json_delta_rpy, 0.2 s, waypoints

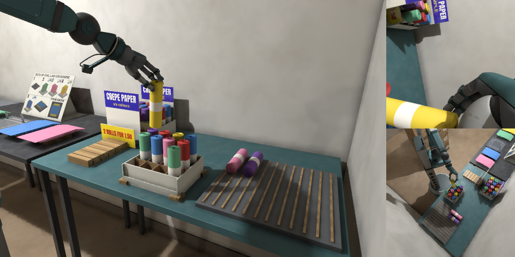R 120 -537 316, -38 -51 -77, 70 -70 12, 33, tips 14 23 124, 21 70 125, 4 71 125. Base. Camera -595 -280 432, 83 -46 -32, -48 -88 0

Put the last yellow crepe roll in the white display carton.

{"arm": {"position": {"x": 23.2, "y": 35.0, "z": -0.4}, "rotation": {"roll": -0.6, "pitch": 5.0, "yaw": 7.0}, "grip": 0.19, "thumb": {"thumb_x": 0.8, "thumb_y": 18.2, "thumb_z": -4.2}, "index": {"index_x": -0.5, "index_y": -9.9, "index_z": -2.5}, "middle": {"middle_x": 0.3, "middle_y": -8.0, "middle_z": -2.2}}}
